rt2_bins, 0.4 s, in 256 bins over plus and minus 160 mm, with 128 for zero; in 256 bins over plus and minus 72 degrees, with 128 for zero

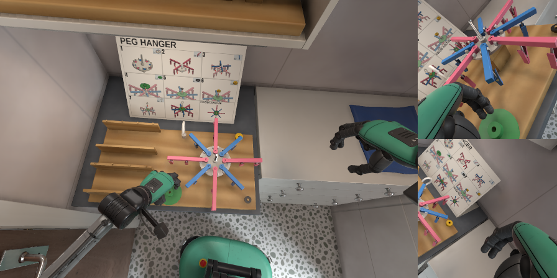R 452 -68 348, -1 -1 -100, 87 50 -2, 40, tips 15 19 124, 23 74 125, 7 74 125, -10 41 66, -22 39 60. L 341 324 67, -4 -6 -100, -92 39 1, 40, tips 15 -19 124, 24 -74 125, 7 -74 125, -10 -40 66, -22 -39 59. Base. Camera 256 215 747, 40 2 -92, 18 -98 6

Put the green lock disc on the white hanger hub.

0 128 128 128 128 128 128 149 128 128 128 128 128 128 128 128 128 128 128 128 128 128 128 130 128 122 128 128 128 148 128 128 128 128 128 128 128 128 128 128 128 128 128 128 128 128 128 128
